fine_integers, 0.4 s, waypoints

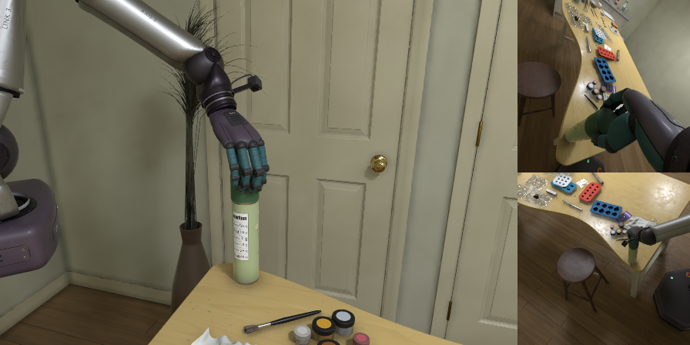R 489 -116 212, 1 0 -100, 18 -98 0, 46, tips 15 15 124, 21 76 125, 4 77 125, -12 69 121, -28 72 109. Camera 185 -771 465, 43 85 -31, 89 -45 -1
48862,-11583,21232,31285,2779,89,4639,1543,1505,12441,2095,7578,12530,389,7710,12523,-1214,6878,12144,-2790,7159,10919

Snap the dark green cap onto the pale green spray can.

48730,-11699,21089,31311,2777,27,4806,1544,1257,12447,2092,7788,12536,362,7918,12526,-1229,7083,12141,-2790,7409,10919
